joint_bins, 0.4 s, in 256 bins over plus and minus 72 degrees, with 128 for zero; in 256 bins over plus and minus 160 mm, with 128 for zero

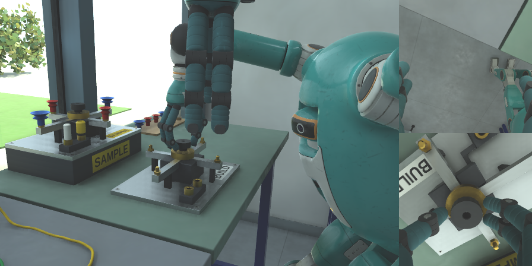R joints 125 35 -79 95 101 -87 47, 449 52 917, 1 2 -100, 77 64 2, 42, tips 0 -30 145, 12 29 146, -12 29 147. L joints 45 129 -9 95 127 -97 101, 392 465 1087, 0 0 -100, 0 -100 0, 126, tips 0 75 145, 12 -74 147, -12 -74 147. Torso joints 387. Base. Camera 390 827 1150, 3 -96 -26, -100 -4 3

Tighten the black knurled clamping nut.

123 127 133 126 126 124 43 85 128 128 128 128 128 128 128 128 128 127 128 128 128 128 128 128 255 128 128 128 128 128 128 128 128 128 129 128 128 128
